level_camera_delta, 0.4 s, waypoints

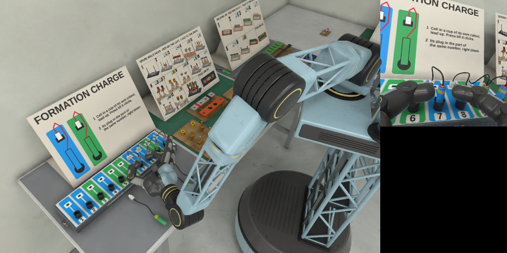R -169 818 658, -59 8 80, 79 -13 59, 22, tips 0 -24 157, 30 124 157, 0 21 160, -30 125 157. Base. Camera 915, 0 70 71, 100 -1 0

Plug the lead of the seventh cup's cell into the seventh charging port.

R502465497498469460500t500500500i500500500m500500500r500500500 B500500500
